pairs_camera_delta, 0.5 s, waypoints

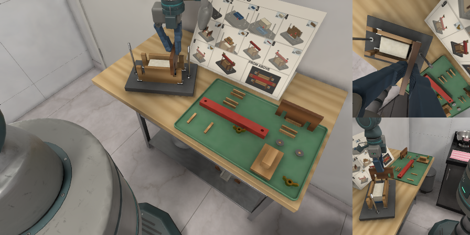R -1 -234 730, 7 60 79, 99 9 -15, 11. Camera 1412, -5 -60 -80

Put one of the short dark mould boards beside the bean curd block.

position x=+3 y=-15 z=+15 rotation rx=+0.3 ry=+0.0 rz=-0.1 grip=-11
